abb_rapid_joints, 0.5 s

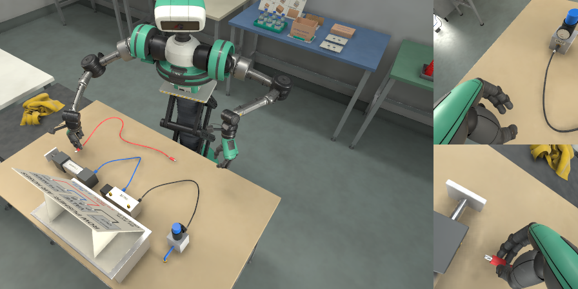R joints 47 60 -56 83 56 -91 134, 474 -418 51, 16 31 -94, -37 -86 -35, 7, tips 15 35 124, 24 57 125, 6 57 125, -10 43 56, -22 42 51. L joints 28 82 -27 121 67 -77 91, 430 329 206, -3 -43 -90, -63 -70 35, 25, tips 15 -27 125, 24 -67 126, 6 -67 126, -10 -40 66, -21 -40 59. Torso joints 324. Base. Camera 1186 529 1184, -64 -18 -74, -32 95 4
T_ROB_R: MoveAbsJ [46.8,59.5,-56.0,83.2,56.5,-90.5,133.8], vmax, fine, tool0;
T_ROB_R: g_MoveTo 7.1;
T_ROB_R: Set_thumb [14.6,35.2,124.1];
T_ROB_R: Set_index [23.7,57.3,125.4];
T_ROB_R: Set_middle [5.8,57.2,124.7];
T_ROB_R: Set_ring [-10.3,43.2,56.1];
T_ROB_R: Set_little [-21.7,41.5,51.1];
T_ROB_L: MoveAbsJ [27.9,82.2,-27.4,121.1,66.9,-77.3,91.5], vmax, fine, tool0;
T_ROB_L: g_MoveTo 24.9;
T_ROB_L: Set_thumb [14.9,-27.2,124.6];
T_ROB_L: Set_index [23.9,-67.0,125.7];
T_ROB_L: Set_middle [6.1,-67.2,125.6];
T_ROB_L: Set_ring [-9.7,-40.1,66.2];
T_ROB_L: Set_little [-20.9,-39.6,59.4];
Set_torso [324.1];
Set_base [0.0,0.0,0.0];

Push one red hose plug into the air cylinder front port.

T_ROB_R: MoveAbsJ [51.5,52.3,-56.2,70.8,53.5,-90.0,128.1], vmax, fine, tool0;
T_ROB_R: g_MoveTo 0.0;
T_ROB_R: Set_thumb [17.4,57.0,115.9];
T_ROB_R: Set_index [21.9,44.8,120.6];
T_ROB_R: Set_middle [5.7,48.0,120.0];
T_ROB_R: Set_ring [-10.6,42.7,55.5];
T_ROB_R: Set_little [-21.0,41.4,51.2];
T_ROB_L: MoveAbsJ [27.9,82.3,-27.4,121.1,67.0,-77.2,91.4], vmax, fine, tool0;
T_ROB_L: g_MoveTo 24.5;
T_ROB_L: Set_thumb [14.5,-28.0,124.8];
T_ROB_L: Set_ring [-9.7,-40.2,66.3];
T_ROB_L: Set_little [-21.5,-39.6,58.7];
Set_base [0.0,-0.1,0.0];
